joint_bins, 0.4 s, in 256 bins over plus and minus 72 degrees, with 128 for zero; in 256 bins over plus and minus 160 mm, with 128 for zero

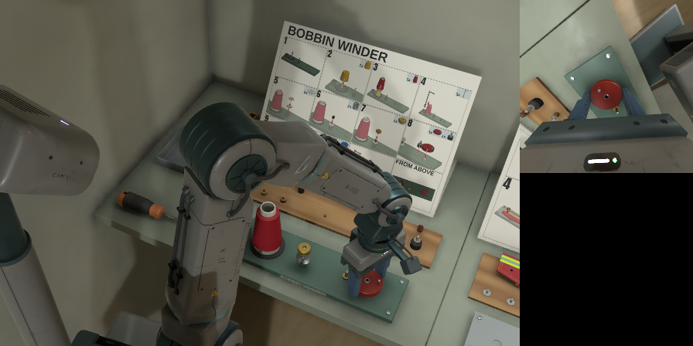R joints 11 6 -31 131 5 44 80, 322 -225 31, 0 0 -100, -82 57 0, 57. Torso joints 355. Base. Camera -419 -249 1046, 66 21 -72, 31 -95 1

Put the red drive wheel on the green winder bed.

128 128 128 128 128 129 128 157 128 128 128 128
